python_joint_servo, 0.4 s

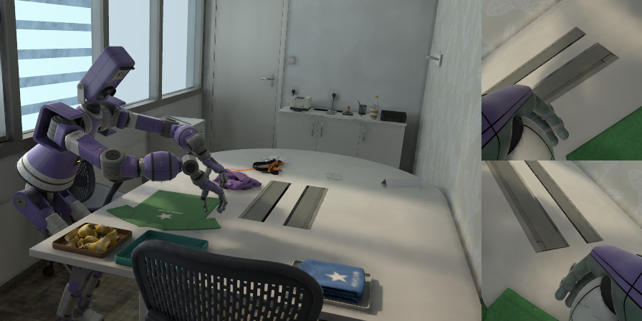R joints 103 23 -65 54 69 -56 -6, 718 -117 74, 0 0 -100, 85 52 0, 36, tips 15 21 124, 21 72 125, 4 72 125, -12 74 122. L joints 104 43 -79 92 47 -65 55, 637 178 72, 0 0 -100, -100 0 0, 36, tips 15 -21 124, 21 -72 126, 4 -73 125, -12 -73 122. Torso joints 331. Base. Camera 1245 -1916 782, -22 94 -26, 97 24 6
right.servo_j([1.801, 0.400, -1.127, 0.947, 1.196, -0.976, -0.097])
right.gripper.move(0.036)
right.move_thumb(0.015, 0.021, 0.124)
right.move_index(0.021, 0.072, 0.125)
right.move_middle(0.004, 0.072, 0.125)
right.move_ring(-0.012, 0.074, 0.122)
left.servo_j([1.818, 0.758, -1.376, 1.608, 0.823, -1.133, 0.952])
left.gripper.move(0.036)
left.move_thumb(0.015, -0.021, 0.124)
left.move_index(0.021, -0.072, 0.126)
left.move_middle(0.004, -0.073, 0.125)
left.move_ring(-0.012, -0.073, 0.122)
torso.move(0.331)
base.move(0.000, 0.000, 0.000)

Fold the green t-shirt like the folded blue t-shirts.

right.servo_j([1.792, 0.396, -1.126, 0.938, 1.194, -0.964, -0.104])
right.gripper.move(0.037)
left.servo_j([1.809, 0.752, -1.377, 1.600, 0.812, -1.123, 0.956])
